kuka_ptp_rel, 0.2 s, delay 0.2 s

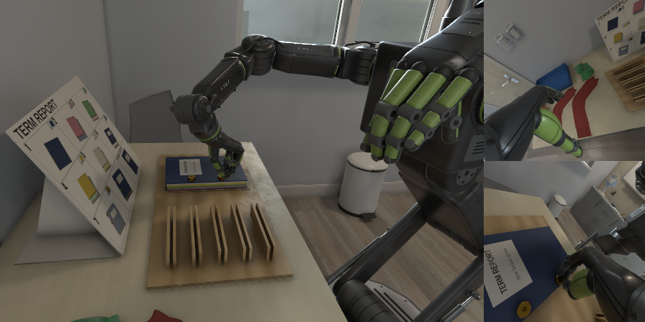R joints 94 22 -115 65 -63 105 22, 471 -205 53, 0 -1 -100, -96 -30 0, 0, tips 6 43 120, 23 55 123, 6 57 124, -10 43 55, -21 42 51. L joints 88 59 -42 112 77 -108 42, 441 299 342, 0 0 -100, -100 0 0, 96, tips 15 12 123, 21 -106 124, 4 -106 125, -13 -107 122, -28 -104 102. Torso joints 328. Base. Camera 760 540 466, -38 -82 -43, -92 39 6

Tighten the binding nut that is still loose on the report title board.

R: PTP_REL {A1 0.36, A2 0.24, A3 0.11, A4 0.50, A5 0.12, A6 0.16, A7 0.28}
R: GRIP(28.5)
R: SET_thumb({thumb_x 0.9, thumb_y -12.6, thumb_z 2.5})
R: SET_index({index_x 0.9, index_y 8.4, index_z 1.3})
R: SET_middle({middle_x 1.1, middle_y 8.6, middle_z 1.7})
R: SET_ring({ring_x 0.1, ring_y -1.3, ring_z 4.4})
R: SET_little({little_x -0.1, little_y 0.3, little_z 2.2})
L: PTP_REL {A1 0.03, A2 0.09, A3 0.08, A4 0.18, A5 0.11, A6 -0.06, A7 0.11}
